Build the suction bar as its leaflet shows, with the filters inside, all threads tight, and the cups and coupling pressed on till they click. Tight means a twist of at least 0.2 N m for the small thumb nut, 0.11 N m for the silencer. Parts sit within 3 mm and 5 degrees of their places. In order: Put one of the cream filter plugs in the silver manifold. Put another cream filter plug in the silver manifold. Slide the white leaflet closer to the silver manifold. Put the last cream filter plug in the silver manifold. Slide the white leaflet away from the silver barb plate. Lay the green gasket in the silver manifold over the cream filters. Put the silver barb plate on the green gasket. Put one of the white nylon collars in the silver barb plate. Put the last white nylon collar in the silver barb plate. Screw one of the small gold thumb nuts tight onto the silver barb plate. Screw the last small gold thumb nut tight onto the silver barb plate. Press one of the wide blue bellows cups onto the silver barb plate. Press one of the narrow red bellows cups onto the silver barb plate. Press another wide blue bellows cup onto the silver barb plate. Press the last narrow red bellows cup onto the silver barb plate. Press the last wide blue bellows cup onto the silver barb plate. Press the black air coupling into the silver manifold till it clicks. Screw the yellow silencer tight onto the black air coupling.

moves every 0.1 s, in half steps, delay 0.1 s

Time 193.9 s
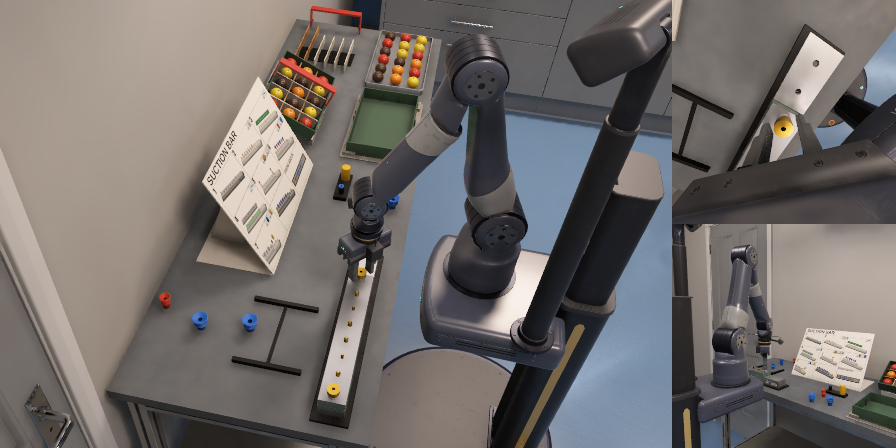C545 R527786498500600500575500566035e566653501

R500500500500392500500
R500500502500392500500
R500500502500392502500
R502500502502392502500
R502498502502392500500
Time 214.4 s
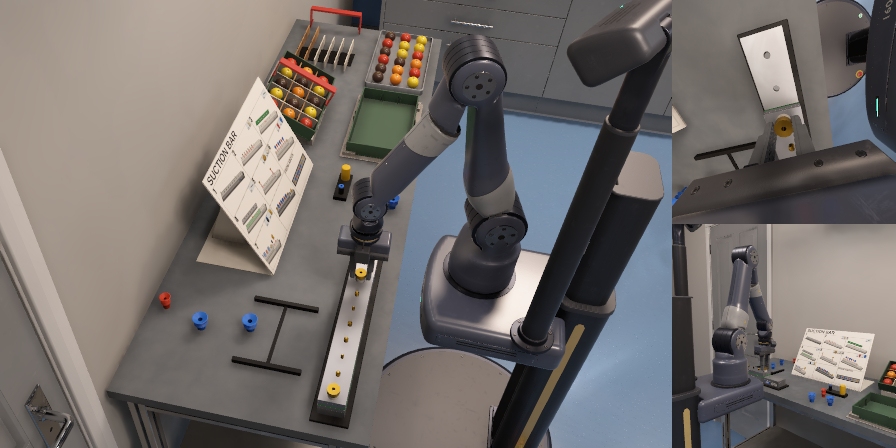C545 R527787498500600500597500475025e565653501

R500500502500610500500
R500500502500608500500
R500500502500584500500
R500500502500540500500
hold
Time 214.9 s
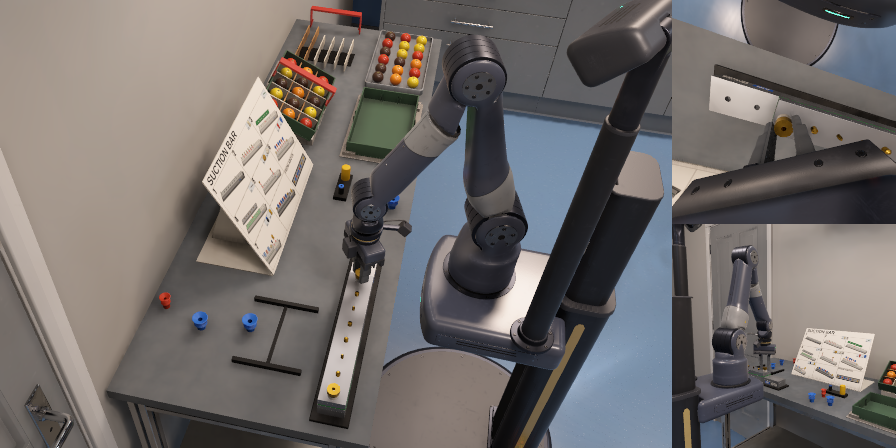C545 R527787498500600500534500406025e565653501

hold
R500500502500500500514
R500500502500500500510
hold
hold
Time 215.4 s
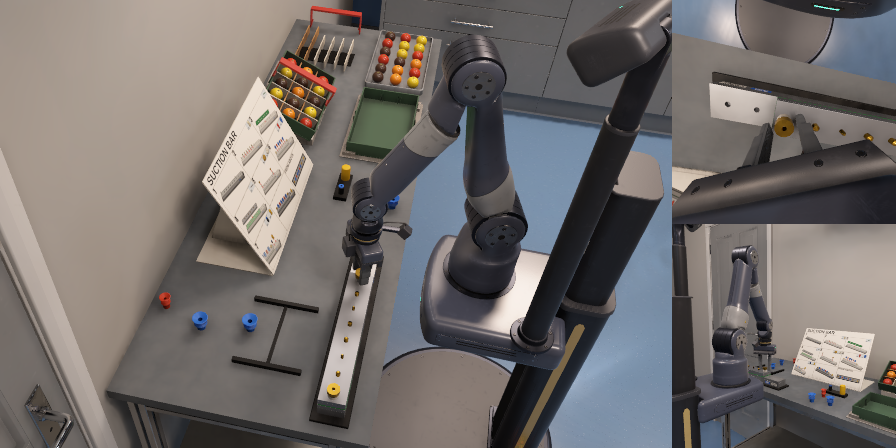C545 R526787498500600500530500405039e565653501

R502498502500492500500
R502498502500456500500
R500500500500420500500
R500500500500404500500
R500500502500402500500
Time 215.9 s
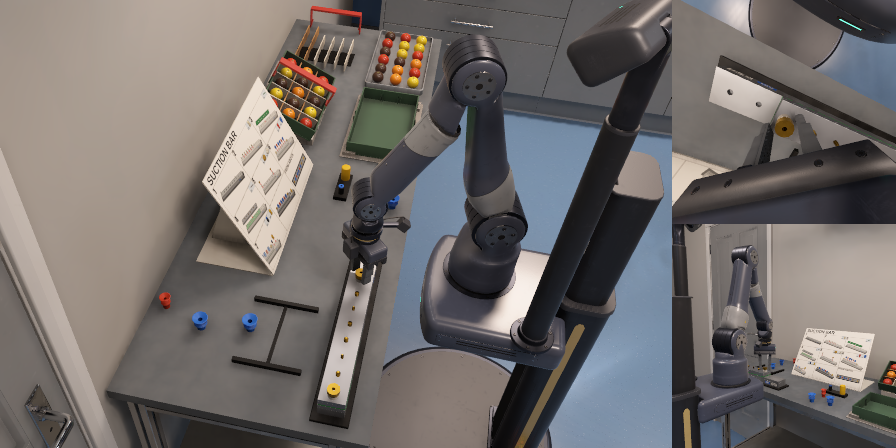C545 R526787498500600500558500419035e565653501

R502498502500398500500
R502498500500400500500
R500500500500400500500
R500500502500400500500
R500500502500400500500
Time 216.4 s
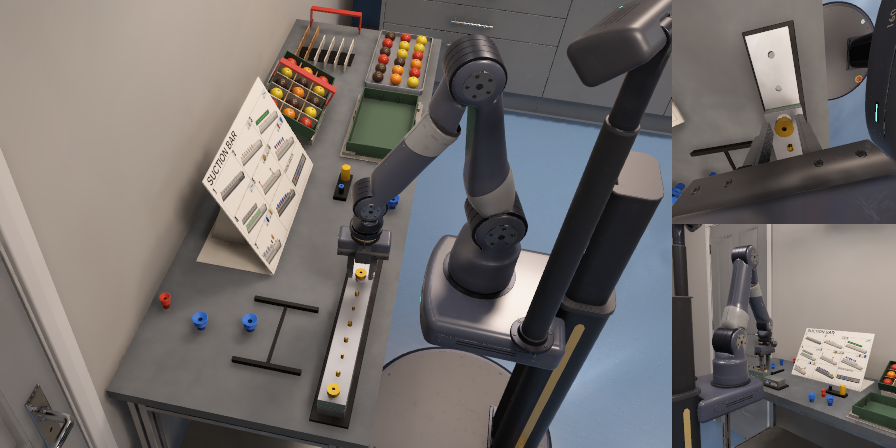C545 R527787498500600500600500500035e565653501

R502498502500400500500
R500498500500400500500
R500500500500398500500
R500500502502398500500
R502500502502400502500
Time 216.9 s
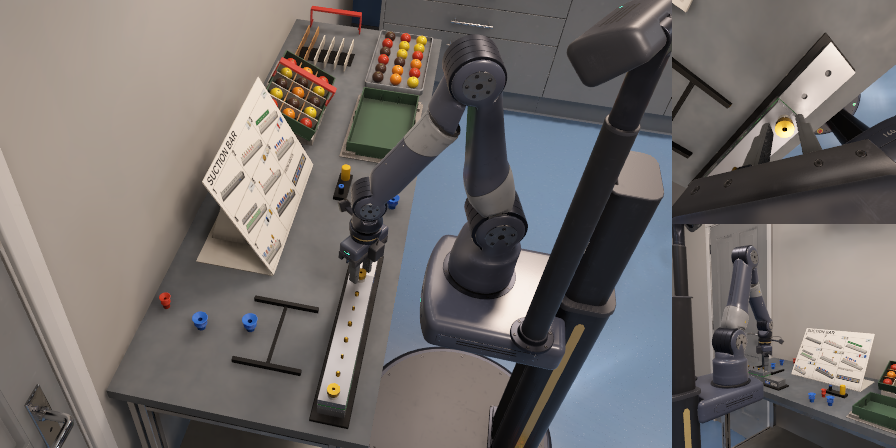C545 R526787498500600500558500581035e565653501

R502498500500402500500
R500498500500400500500
R500500502500400500500
R502500502500400500500
R500500502500400500500
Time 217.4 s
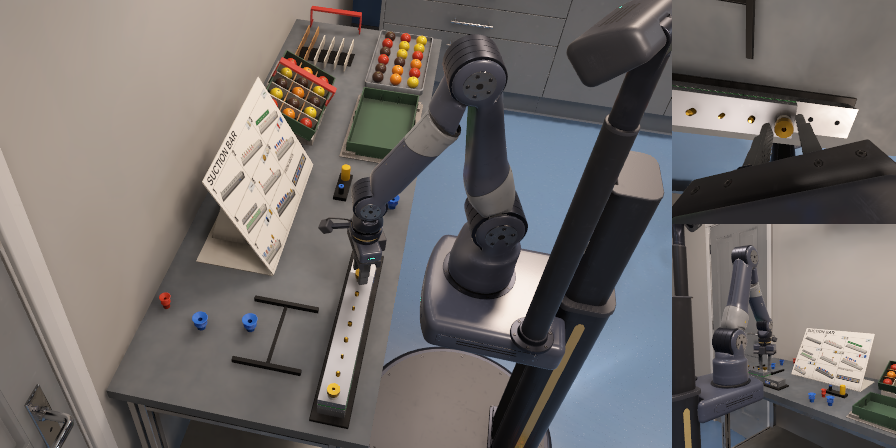C545 R526787498500600500468500595035e565653501

R500498502502400500500
R500498500502400500500
R502500500500400500500
R502500502500400500500
R500500502500408500500
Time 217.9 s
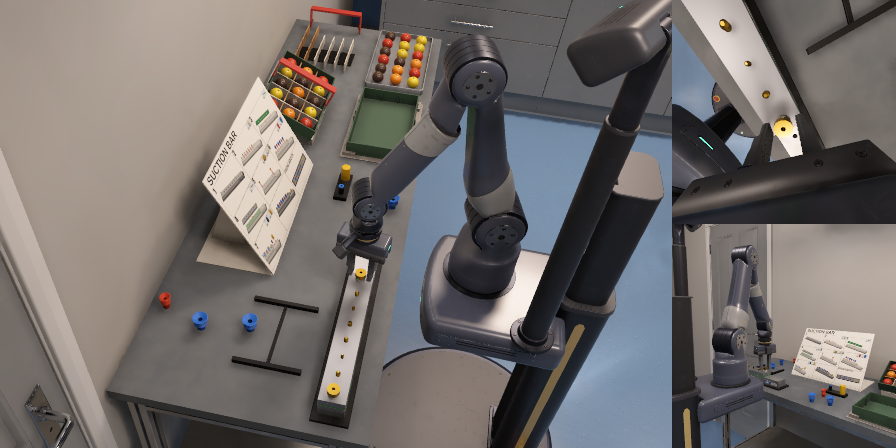C545 R526787498500600500404500528035e565653501

R500498500500442500500
R500498500500478500500
hold
hold
R502500502500502500480
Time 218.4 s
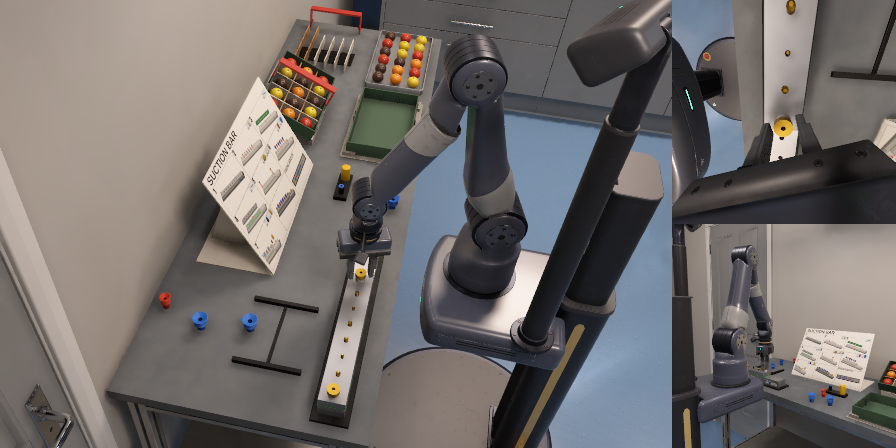C545 R526787498500600500401500484035e565653501

hold
hold
hold
R500500500500508502500
R500500502500544502500
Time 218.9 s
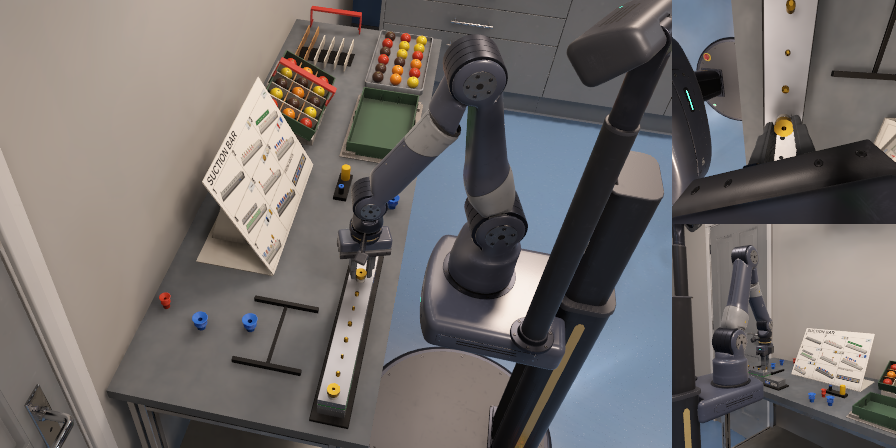C545 R527787498500600500401500485025e565653501

R500500502500584500500
R500500502498604500500
R500500502498608500500
R500500502500608500500
R500500502500606500500
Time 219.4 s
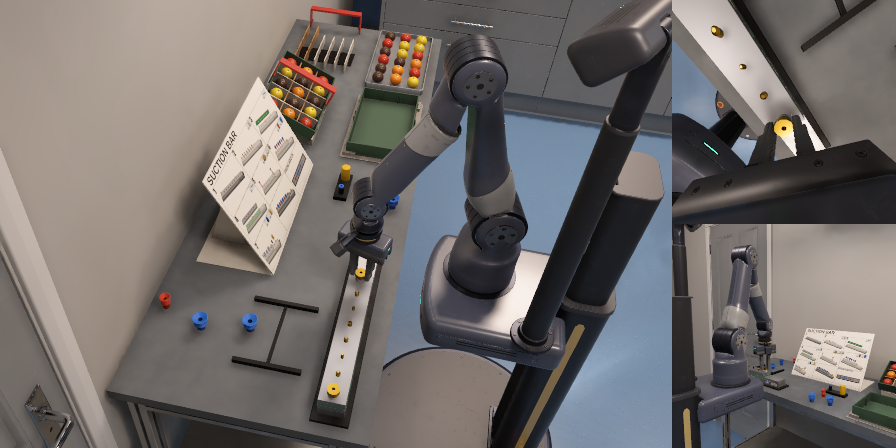C545 R527787498500600500417500555025e565653501

R500500502498606500500
R501500504498608500500
R503500504500608500500
R503500504500604500500
R503500504500590500500
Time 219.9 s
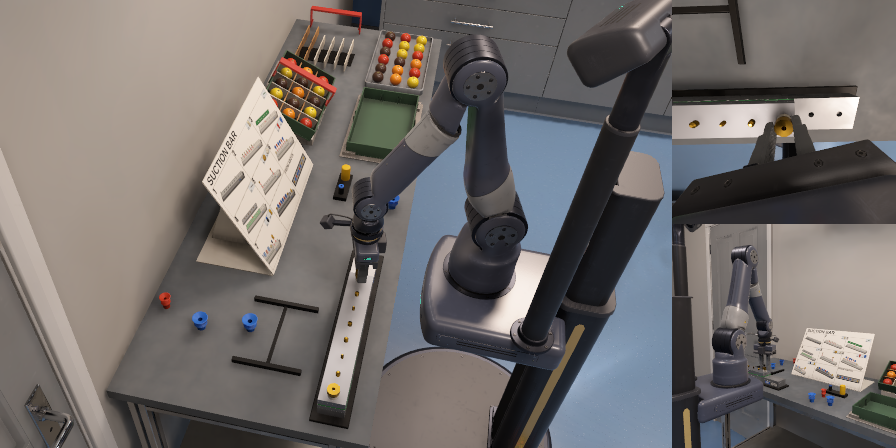C545 R527787498500600500502500600025e565653501

R503500504500572500500
R503500504500566500500
R503500504498564500500
R503500504498566500500
R503500504500564500500
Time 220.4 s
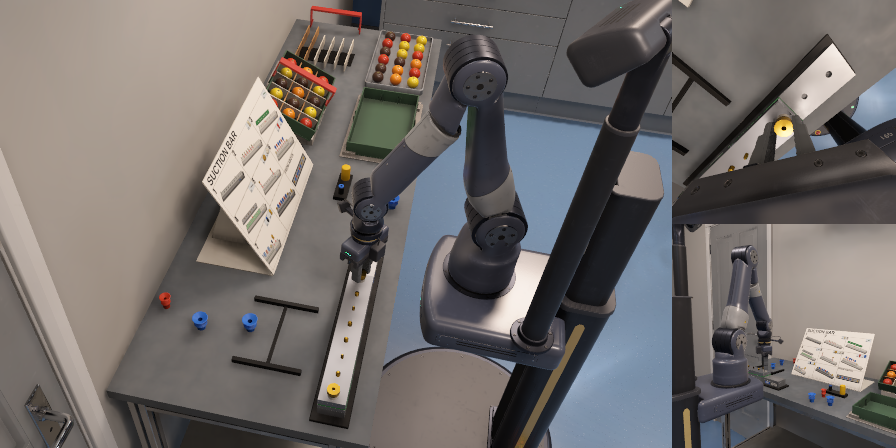C545 R527787498500600500568500573025e565653501

R503500504500566500500
R504500501500566500500
R504500501500564500500
R504500501500564500500
R502500502500564500500
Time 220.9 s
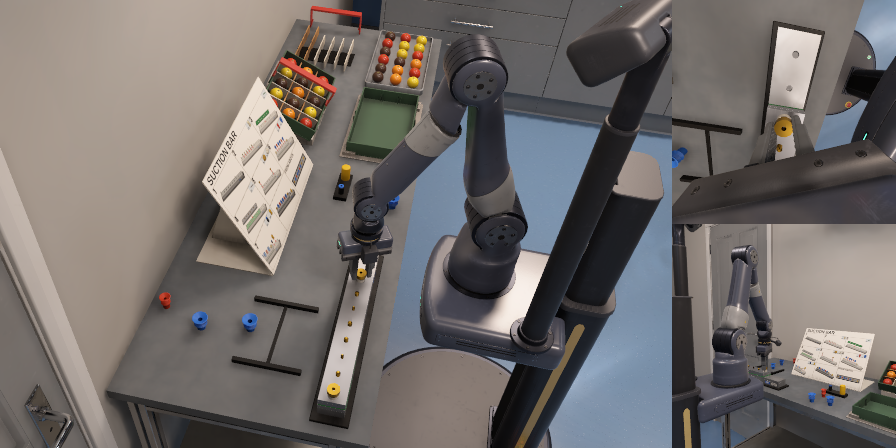C545 R527787498499600500598501521023e565653501

R502500502498566498500
R502500502498566500500
R502500502500566500500
R502500500500568500500
R502500500500568500500
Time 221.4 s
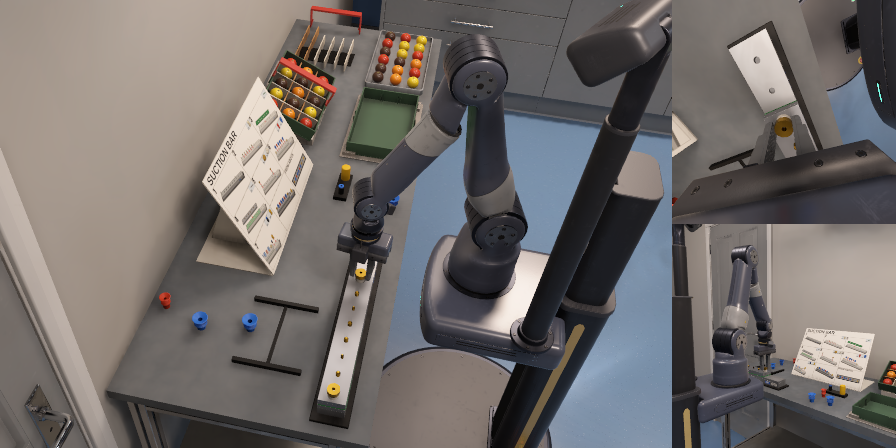C545 R527787498499600500593500462025e565653501

R502500500500566500500
R502500502498560500500
R502498502498538500500
hold
hold
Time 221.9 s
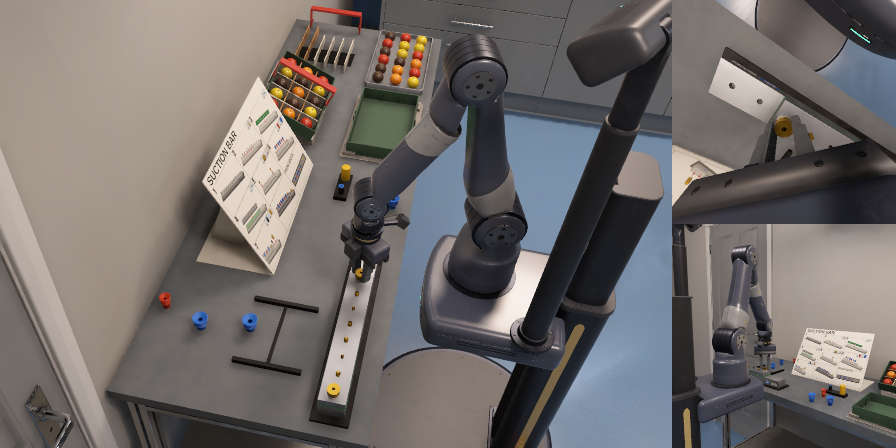C545 R527787498499600500560500420024e565653501

R502498500500538500500
R502498500500568498500
R502498500500552498500
R502500500500522500500
hold
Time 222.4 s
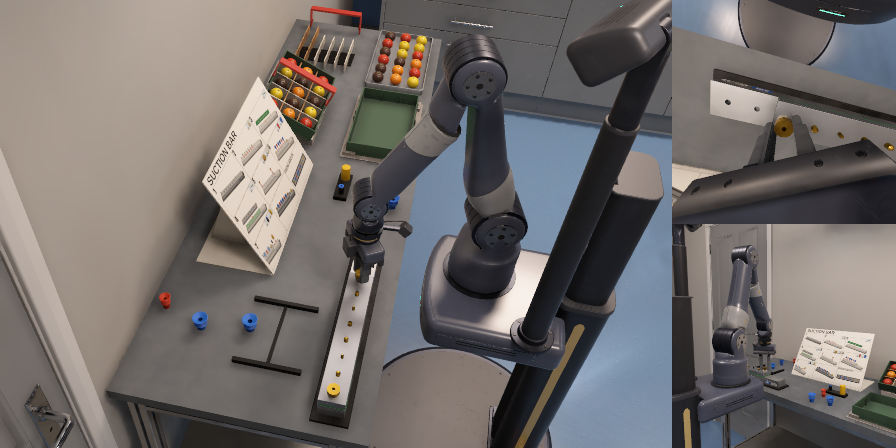C545 R527787498500600500533500405025e565653501

hold
R502500500500500500529
hold
hold
hold
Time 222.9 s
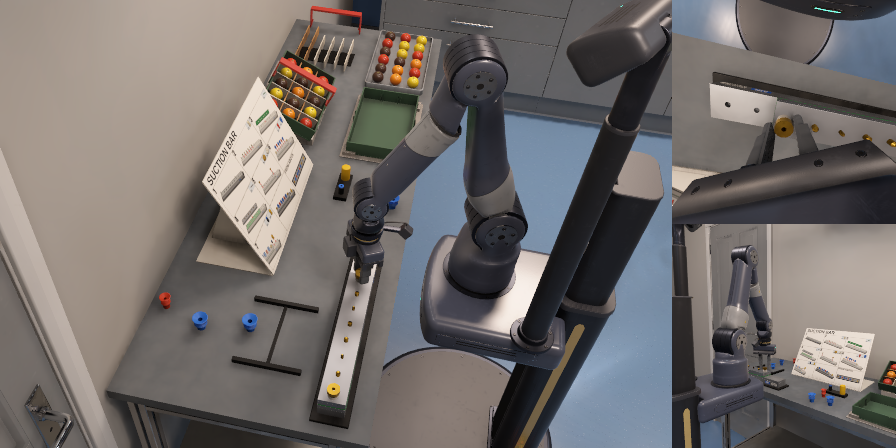C545 R527787498500600500530500405033e565653501

hold
hold
R500496502
R500482502
R496468499500498500500
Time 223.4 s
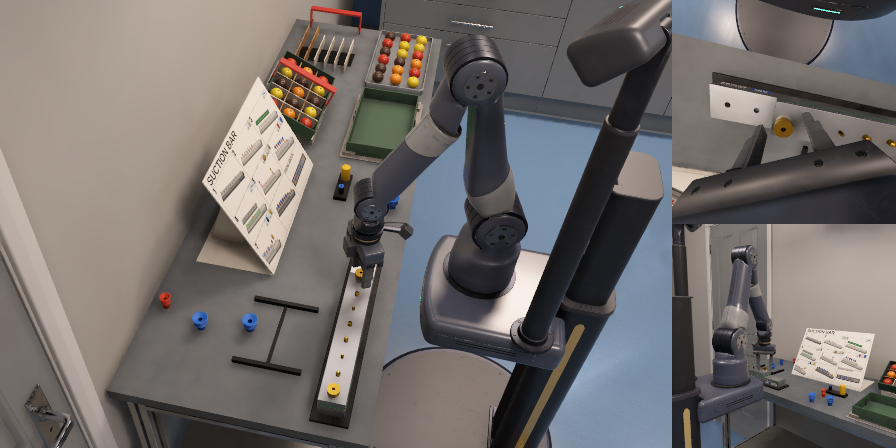C545 R527787498500600500530500405054e566653501

R474464490500484500500
R450466480500470500500
R426476469500462500500
R413490463500458500500
R407500462500458500500
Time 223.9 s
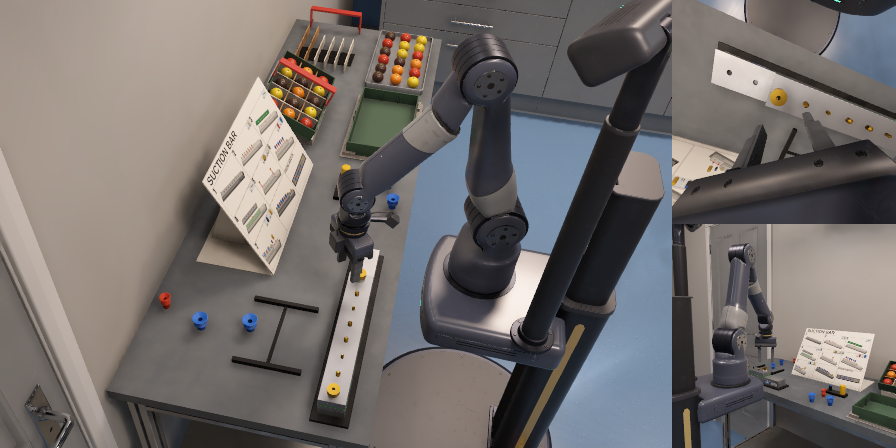C545 R517778494500600500548500412054e567652499

R409504462500458500500
R409508462500456500500
R409512462500456500500
R409516464498456500500
R409520464498456502500
